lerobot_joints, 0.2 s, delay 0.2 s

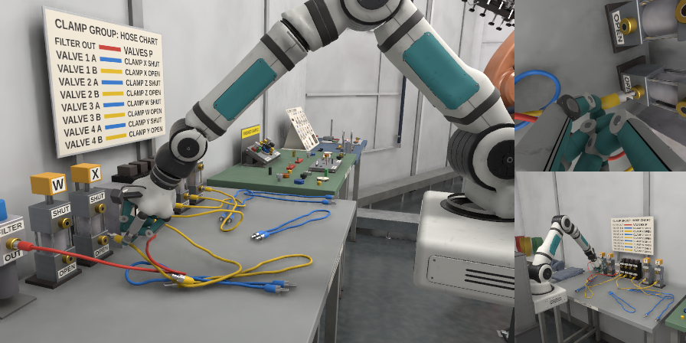R joints -20 35 98 -21 13 100, 722 217 82, 55 11 -83, 43 -89 17, 13, tips 0 -12 148, -20 7 93, 16 21 146, -5 2 149, 12 4 124. Torso joints 670. Base. Camera 159 806 393, 40 -89 -22, -91 -41 1
{"j1.pos": -19.8, "j2.pos": 35.3, "j3.pos": 98.3, "j4.pos": -21.1, "j5.pos": 13.4, "j6.pos": 100.1, "grip.pos": 8, "thumb_x.pos": 0.0, "thumb_y.pos": -11.7, "thumb_z.pos": 148.1, "index_x.pos": -20.0, "index_y.pos": 6.8, "index_z.pos": 93.0, "middle_x.pos": 15.6, "middle_y.pos": 21.4, "middle_z.pos": 146.3, "ring_x.pos": -5.0, "ring_y.pos": 2.0, "ring_z.pos": 149.2, "little_x.pos": 12.4, "little_y.pos": 3.6, "little_z.pos": 124.3, "t1.pos": 670.4, "forward.pos": 0.0, "left.pos": 0.0, "turn_left.pos": 0.0}

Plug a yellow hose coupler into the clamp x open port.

{"j1.pos": -18.5, "j2.pos": 36.6, "j3.pos": 96.3, "j4.pos": -12.9, "j5.pos": 15.7, "j6.pos": 90.8, "grip.pos": 6, "thumb_x.pos": 0.0, "thumb_y.pos": -6.6, "thumb_z.pos": 146.2, "index_x.pos": -20.0, "index_y.pos": 6.7, "index_z.pos": 93.9, "middle_x.pos": 15.6, "middle_y.pos": 21.2, "middle_z.pos": 146.3, "ring_x.pos": -1.3, "ring_y.pos": -4.7, "ring_z.pos": 144.9, "little_x.pos": 12.7, "little_y.pos": 3.6, "little_z.pos": 124.0, "t1.pos": 670.4, "forward.pos": 0.1, "left.pos": -0.1, "turn_left.pos": 0.0}
